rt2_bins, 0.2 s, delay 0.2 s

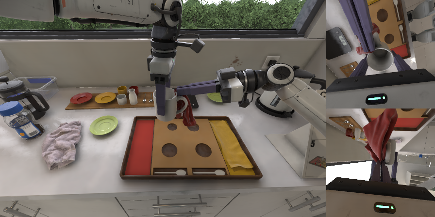R 520 -83 244, 23 94 -26, -97 24 3, 4. L 513 -27 198, 2 0 -100, -97 25 -2, 78. Base. Head -3 39. Camera 156 -5 465, 78 -4 -63, -5 -100 0

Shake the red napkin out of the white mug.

0 128 128 128 128 128 128 255 128 128 128 128 128 128 119 128 128 128 128 128
